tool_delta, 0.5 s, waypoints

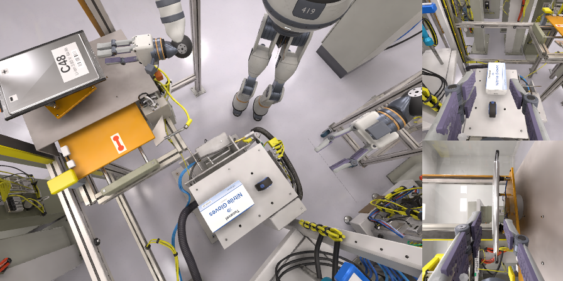R -298 499 420, -98 2 -18, 2 100 1, 35. L 351 500 107, -71 52 -48, -57 0 82, 54. Camera 899, 4 96 29, 100 -5 0

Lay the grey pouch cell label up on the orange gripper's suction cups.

R500488474501501500500 L500500500500500501500
